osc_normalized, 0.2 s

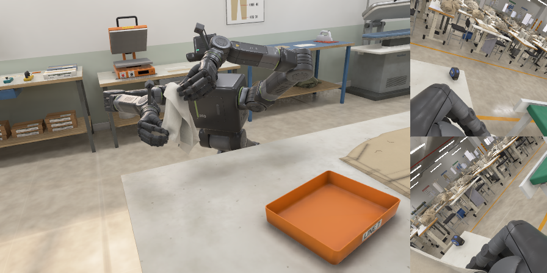R 664 97 1060, 25 95 -20, 97 -25 1, 0, tips 14 40 125, 23 48 125, 2 48 126, -13 47 122, -28 49 109. L 638 154 1191, 66 -57 -50, -65 -76 0, 0, tips 15 -32 124, 20 -44 123, 6 -46 125, -13 -47 122, -27 -49 110. Camera 1380 584 1407, -83 -40 -39, -42 91 -6

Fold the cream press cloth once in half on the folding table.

[-0.013, -0.031, 0.054, -0.119, -0.001, 0.008, 1.00, 0.000, 0.000, 0.000, 0.000, 0.000, 0.000, 0.000, 0.000, 0.000, 0.000, 0.000, 0.000, 0.000, 0.000, 0.000, -0.004, 0.049, -0.009, -0.008, -0.005, -0.081, 1.00, 0.000, 0.000, 0.000, 0.000, 0.000, 0.000, 0.000, 0.000, 0.000, 0.000, 0.000, 0.000, 0.000, 0.000, 0.000]
